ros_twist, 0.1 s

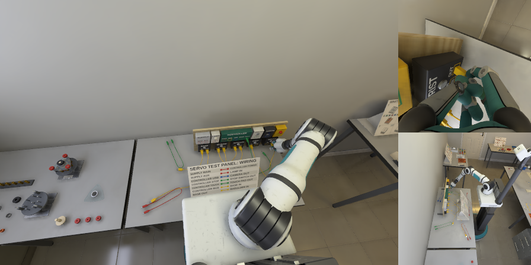R 548 -469 869, 51 -2 -86, -68 61 -41, 21, tips 0 32 86, 12 2 144, -4 -10 124, -2 12 144, 18 6 102. Base. Camera 12 172 1875, 59 -9 -80, -14 -99 0

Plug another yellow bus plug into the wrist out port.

twist: {linear: {x: -0.032, y: 0.004, z: 0.000}, angular: {x: 0.00, y: 0.00, z: 0.00}}
gripper: {position: 0.023}
thumb: {thumb_x: 0.000, thumb_y: 0.000, thumb_z: 0.000}
index: {index_x: 0.000, index_y: 0.000, index_z: 0.000}
middle: {middle_x: 0.000, middle_y: 0.000, middle_z: 0.000}
ring: {ring_x: 0.000, ring_y: 0.000, ring_z: 0.000}
little: {little_x: 0.000, little_y: 0.000, little_z: 0.000}
cmd_vel: {linear: {x: 0.000, y: 0.000}, angular: {z: 0.00}}
